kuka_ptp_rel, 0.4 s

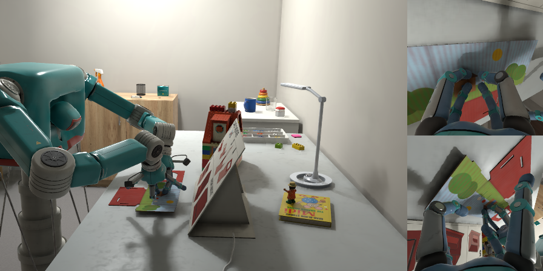R joints 48 46 -50 101 -96 68 142, 449 -116 70, 0 55 -83, 0 83 55, 36, tips 0 -24 111, 90 0 114, 0 25 111, -92 0 112. L joints 57 24 -60 86 -112 70 20, 450 -6 20, 0 -42 -91, 71 -64 30, 20, tips 0 17 123, 18 0 123, 0 -17 123, -17 0 123. Torso joints 392. Base. Camera 645 -1297 538, -4 97 -23, 100 4 2

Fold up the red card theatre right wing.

R: PTP_REL {A1 0.88, A2 1.24, A3 -1.56, A4 0.27, A5 -1.83, A6 2.22, A7 1.04}
R: GRIP(35.8)
L: GRIP(23.8)
L: SET_middle({middle_x 0.0, middle_y 1.3, middle_z -1.1})
